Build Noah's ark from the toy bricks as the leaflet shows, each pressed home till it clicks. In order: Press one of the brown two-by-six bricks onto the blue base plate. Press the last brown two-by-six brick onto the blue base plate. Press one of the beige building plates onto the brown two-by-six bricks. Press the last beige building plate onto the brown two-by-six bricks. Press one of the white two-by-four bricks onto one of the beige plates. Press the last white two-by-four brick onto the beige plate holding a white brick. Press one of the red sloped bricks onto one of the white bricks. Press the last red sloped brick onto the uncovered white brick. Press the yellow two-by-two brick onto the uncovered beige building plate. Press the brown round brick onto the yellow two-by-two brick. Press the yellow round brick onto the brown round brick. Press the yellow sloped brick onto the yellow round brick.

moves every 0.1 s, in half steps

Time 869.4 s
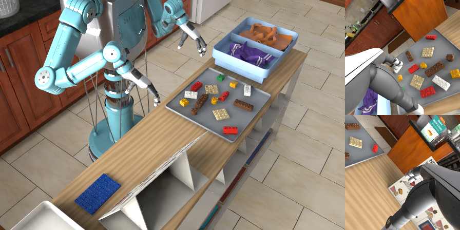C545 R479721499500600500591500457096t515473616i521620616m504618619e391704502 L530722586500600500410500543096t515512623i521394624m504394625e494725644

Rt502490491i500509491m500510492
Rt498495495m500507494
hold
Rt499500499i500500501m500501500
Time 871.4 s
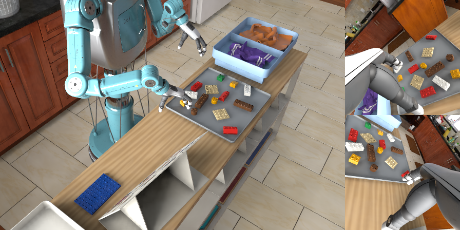C545 R511740506500600500596500527096t515487622i521606624m504607625e419708499 L530722586500600500410500543096t515512623i521394624m504394625e494725644

B499498507
B498494517
B496490529
B494487540
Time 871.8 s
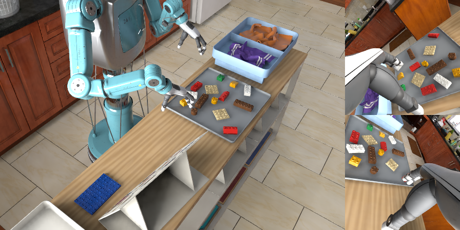C545 R515740508500600500595500531096t515487623i521606624m504607625e423708497 L530722589500600500408500538096t515512623i521394624m504394625e491725645

B493484550
B492481558
B492478565
B491477571
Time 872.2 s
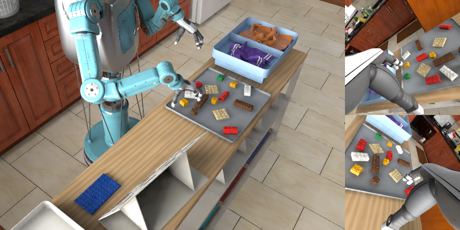C545 R524740517500600500589500545096t515487623i521606624m504607625e437708491 L527722598500600500403500525096t515512623i521394624m504394625e478725649

R500500498 B491475576
B490474578
B490474578
B491475577
